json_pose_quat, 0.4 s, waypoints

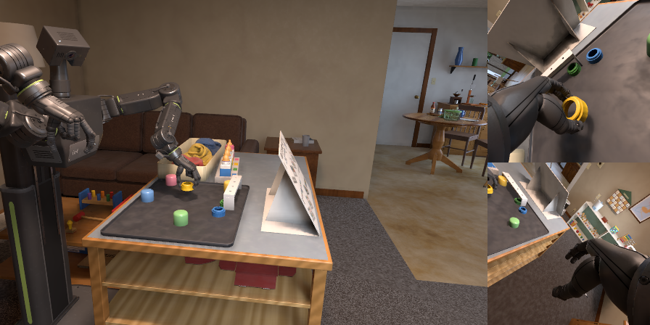R 384 -474 333, 0 0 -100, 96 29 0, 56, tips 13 5 105, 20 74 105, 5 74 105, -9 34 55, -18 33 50. L 498 59 68, 0 -1 -100, -100 -8 0, 41, tips 13 -11 105, 20 -65 105, 5 -65 105, -8 -34 50, -18 -33 45. Base. Camera 839 -1154 521, -10 96 -27, 99 11 4
{"right": {"position": [0.384, -0.474, 0.333], "rotation": [0.000, -0.594, -0.804, 0.001], "gripper": 0.056, "thumb": [0.013, 0.005, 0.105], "index": [0.020, 0.074, 0.105], "middle": [0.005, 0.074, 0.105], "ring": [-0.009, 0.034, 0.055], "little": [-0.018, 0.033, 0.050]}, "left": {"position": [0.498, 0.059, 0.068], "rotation": [0.001, 0.736, -0.677, 0.002], "gripper": 0.041, "thumb": [0.013, -0.011, 0.105], "index": [0.020, -0.065, 0.105], "middle": [0.005, -0.065, 0.105], "ring": [-0.008, -0.034, 0.050], "little": [-0.018, -0.033, 0.045]}, "base": [0.000, 0.000, 0.000]}

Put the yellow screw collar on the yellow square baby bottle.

{"right": {"position": [0.384, -0.473, 0.333], "index": [0.020, 0.073, 0.105], "little": [-0.017, 0.033, 0.050]}, "left": {"position": [0.520, 0.163, 0.113], "rotation": [0.002, 0.795, -0.607, 0.003], "gripper": 0.027, "thumb": [0.015, -0.038, 0.098], "index": [0.018, -0.051, 0.103], "middle": [0.005, -0.052, 0.102], "ring": [-0.008, -0.035, 0.048], "little": [-0.018, -0.034, 0.043]}}
